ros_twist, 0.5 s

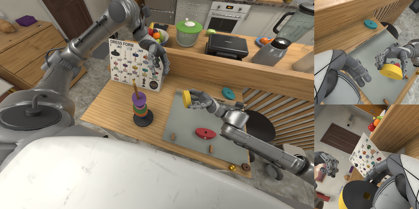R 442 -33 231, -38 92 12, 90 39 -19, 70, tips 11 5 134, 26 91 135, 7 93 135, -11 43 71. L 467 121 336, -71 -37 -60, -70 50 52, 51, tips 13 -17 134, 26 -85 135, 7 -84 135, -11 -43 72. Base. Camera 120 21 656, 49 16 -86, 31 -95 0

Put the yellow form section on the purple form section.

right_twist: {linear: {x: -0.018, y: 0.007, z: 0.037}, angular: {x: 0.63, y: 0.16, z: 0.14}}
right_gripper: {position: 0.055}
right_thumb: {thumb_x: 0.000, thumb_y: 0.000, thumb_z: 0.000}
right_index: {index_x: 0.000, index_y: 0.000, index_z: 0.000}
right_middle: {middle_x: 0.000, middle_y: 0.000, middle_z: 0.000}
right_ring: {ring_x: 0.000, ring_y: 0.000, ring_z: 0.000}
left_twist: {linear: {x: 0.000, y: -0.166, z: 0.027}, angular: {x: -0.06, y: -0.48, z: -0.48}}
left_gripper: {position: 0.052}
left_thumb: {thumb_x: 0.000, thumb_y: 0.000, thumb_z: 0.000}
left_index: {index_x: 0.000, index_y: 0.000, index_z: 0.000}
left_middle: {middle_x: 0.000, middle_y: 0.000, middle_z: 0.000}
left_ring: {ring_x: 0.000, ring_y: 0.000, ring_z: 0.000}
cmd_vel: {linear: {x: 0.000, y: 0.000}, angular: {z: 0.000}}
